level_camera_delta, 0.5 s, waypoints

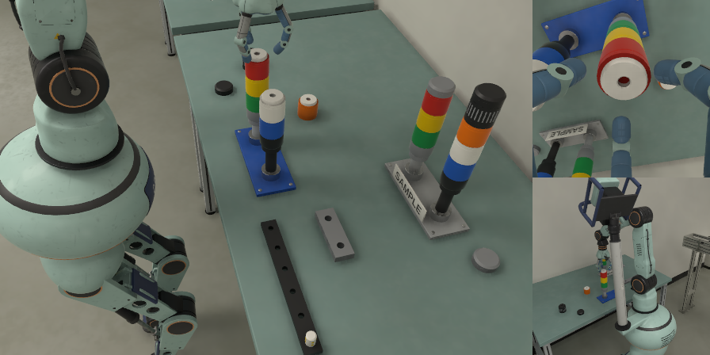R -11 538 872, 0 100 0, 51 0 86, 61, tips 0 -40 146, 32 19 146, -34 20 146. Base. Camera 804, 1 73 69, 100 -1 0

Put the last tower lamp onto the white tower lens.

R519478404500500500504t500499501i503501501m499501500 B500500500
